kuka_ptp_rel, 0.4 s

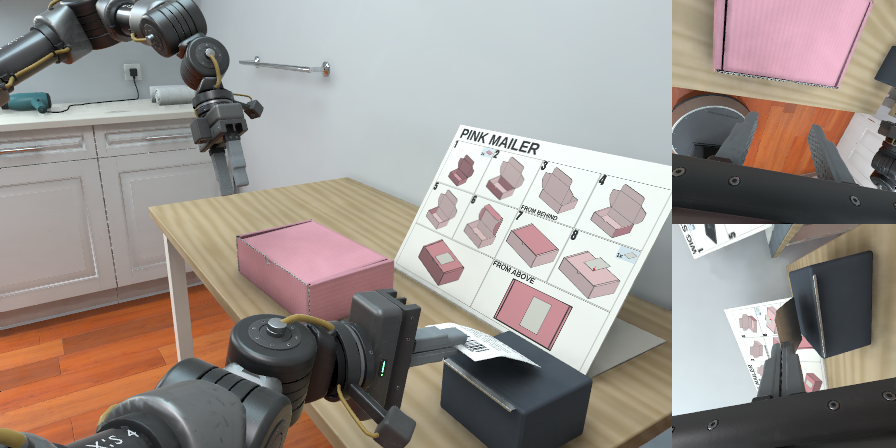R joints 84 60 -108 111 17 -40 -6, 686 -321 126, 97 18 -18, -17 -3 -98, 0. L joints 123 33 -111 105 -51 26 7, 544 131 192, 10 -43 -89, 24 -86 45, 57. Torso joints 606. Base. Camera 409 -725 425, 33 88 -34, 94 -35 0

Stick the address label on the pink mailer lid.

R: PTP_REL {A1 0.86, A2 -3.88, A3 0.09, A4 5.12, A5 0.75, A6 -8.80, A7 -1.17}
L: PTP_REL {A1 0.68, A2 -4.97, A3 -1.78, A4 -5.66, A5 -2.46, A6 -0.83, A7 -2.64}
L: GRIP(50.7)
SET_torso({t1 -1.4})
